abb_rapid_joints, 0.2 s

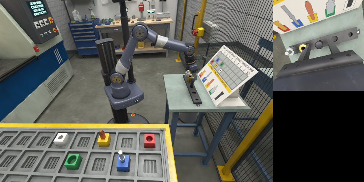R joints -61 36 72 0 53 1, 343 504 117, 16 29 -94, 86 -50 -1, 60. Torso joints 472. Base. Camera 945 -230 678, -73 31 -61, 44 89 -8
MoveAbsJ [-60.5,36.1,71.5,0.2,52.7,0.8], vmax, fine, tool0;
g_MoveTo 59.5;
Set_torso [471.7];
Set_base [0.0,0.0,0.0];

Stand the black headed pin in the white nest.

MoveAbsJ [-60.6,36.5,72.1,0.2,51.8,0.8], vmax, fine, tool0;
Set_base [0.1,-0.1,0.0];
